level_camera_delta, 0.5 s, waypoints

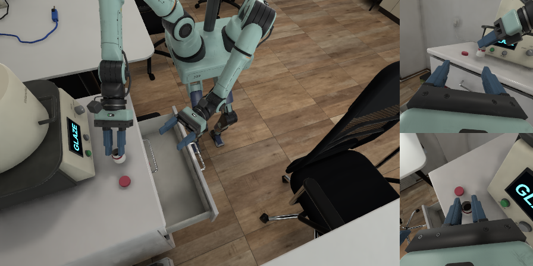R -222 570 286, 0 65 -76, -100 0 1, 25. L -65 612 360, -69 0 -73, -73 0 69, 75. Camera 1496, 4 85 53, 100 -5 0

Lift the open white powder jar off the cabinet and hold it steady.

R613495540499431499475 L500500500
